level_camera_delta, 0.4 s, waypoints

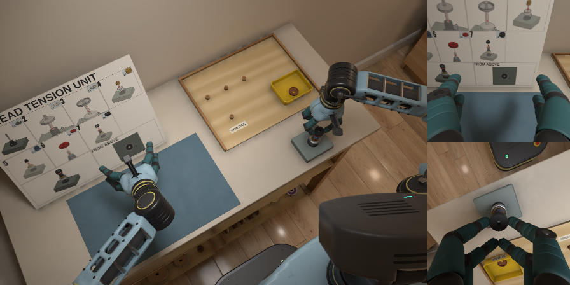R 295 962 497, -1 100 0, -99 -1 -17, 25, tips 18 -20 131, 19 21 132, -19 6 127, -19 -8 127. L -220 911 360, -42 57 71, 86 0 51, 112, tips 19 66 131, 19 -66 131, -19 -66 131, -19 66 131. Base. Camera 1062, 0 91 42, 100 0 0

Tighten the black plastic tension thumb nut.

R500500500500500500510t500495500i500505500m500517503r500485503 B500500500
